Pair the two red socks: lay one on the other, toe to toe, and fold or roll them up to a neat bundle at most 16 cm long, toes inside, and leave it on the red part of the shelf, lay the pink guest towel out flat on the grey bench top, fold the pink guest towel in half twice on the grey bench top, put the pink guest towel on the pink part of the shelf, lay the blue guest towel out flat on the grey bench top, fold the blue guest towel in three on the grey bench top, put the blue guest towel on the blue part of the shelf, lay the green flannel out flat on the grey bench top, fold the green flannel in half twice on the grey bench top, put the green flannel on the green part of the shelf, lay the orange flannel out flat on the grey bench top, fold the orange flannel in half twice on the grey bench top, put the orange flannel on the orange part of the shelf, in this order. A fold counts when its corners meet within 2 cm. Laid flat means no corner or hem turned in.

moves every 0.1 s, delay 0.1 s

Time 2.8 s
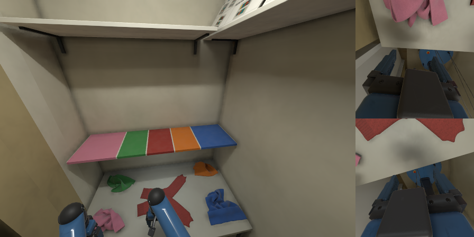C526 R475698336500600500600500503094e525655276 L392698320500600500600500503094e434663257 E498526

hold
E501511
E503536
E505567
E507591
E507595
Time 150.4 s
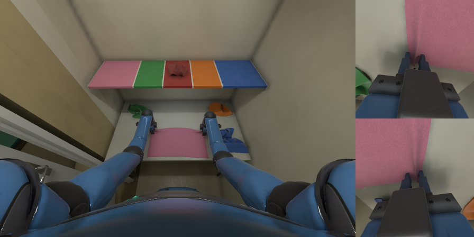C554 R552720370500600500501500600017e552644293 L447720375500600500499500400017e445641298 E500554

R499502495500500500493 L500504494500500500493
R500502494 L500504493
R501502494499500500496 L500504494499500500496
R500502494 L500504494
R500502495 L500503493
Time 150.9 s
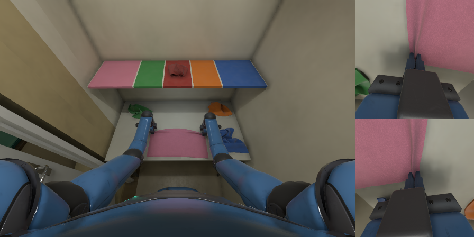C554 R552720368500600500501500600006e552645290 L447720373500600500499500400006e445643295 E500554

hold
R500502498500500500497 L500503497499500500497
hold
hold
R500498498500500500500 L500499497501500500500
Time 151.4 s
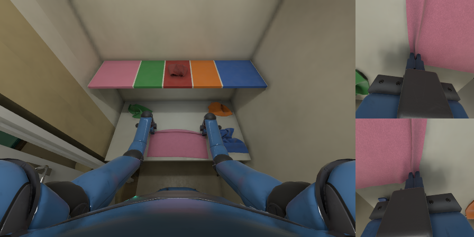C554 R552720368500600500501500600005e552646289 L447720372500600500499500400005e445643295 E500554

R500493496501500500500 L500495496502500500500
R500489494503500500507 L500490494503500500507
R501485493504500500500 L499485493504500500500
R501484490505500500500 L500484491505500500500
R500484489507500500500 L500484488506500500500
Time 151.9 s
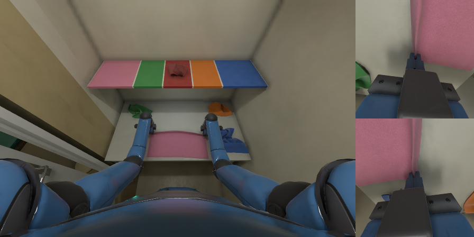C554 R553714364500600506501494600005e552650281 L447715369500600507499507400005e445648285 E500554

R499485487508500500500 L500486486508500500500
R499486485509500500500 L500487485509500500500
R500489483510500500500 L500489484510500500500
R500491482510500500500 L499490482510500500500
R500492482511500500500 L499492481511500500500
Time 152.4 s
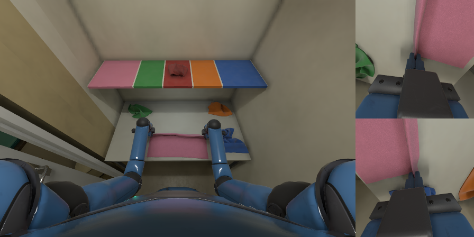C554 R552707356500597523501477597005e552655262 L447708360500597523499523403005e445654267 E500554

R500494481512500500500 L499494481512500500500
R501497480512500500500 L499497480512500500500
R501500480512500500500 L500500480512500500500
R500502480512500500500 L500502480512500500500
R500503481512500500500 L499504480512500500500
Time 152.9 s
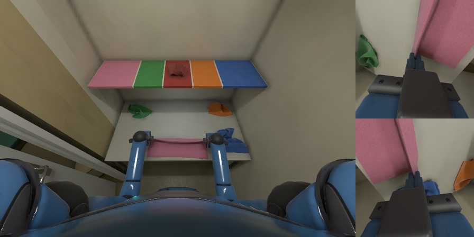C554 R552706345500590544501456590005e552656239 L446706350501590544499544410005e444656244 E500554

R500506481512500500500 L498506481512500500500
R500509482511500500500 L498508483511500500500
R500511484510500500500 L499511484510500500500
R500513486510500500500 L499513485510500500500
R500515488508500500500 L499514488508500500500
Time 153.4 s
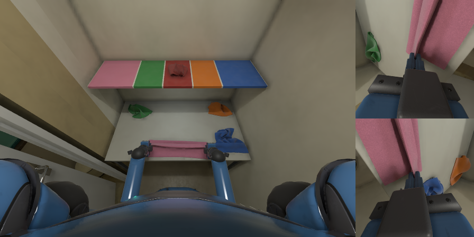C554 R552711336500579561501439579005e552653221 L446711340501579561500561421005e444653225 E500554

R501514490506500500500 L499514491506500500500
R501512493504500500500 L500512494504500500500
R500510495 L500510497
R500506497501500499500 L500506499501500500500
hold
